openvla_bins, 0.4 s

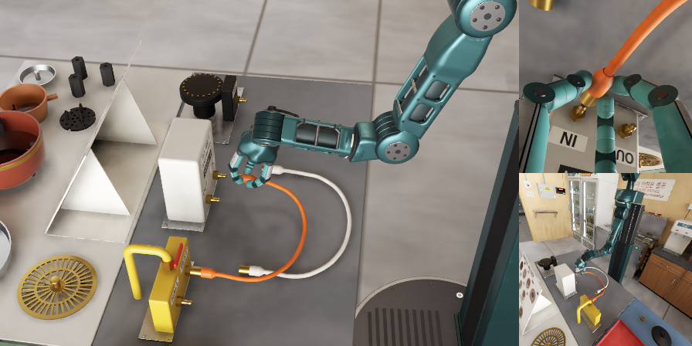R -31 11 1731, -28 66 70, -18 68 -71, 18, tips 0 -24 156, 12 7 153, -12 7 154. Base. Camera 2070, -3 -72 -69

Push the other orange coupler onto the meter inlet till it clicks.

120 127 129 128 128 128 5 128 128 128 128 128 128 128 128 128 128 128 128
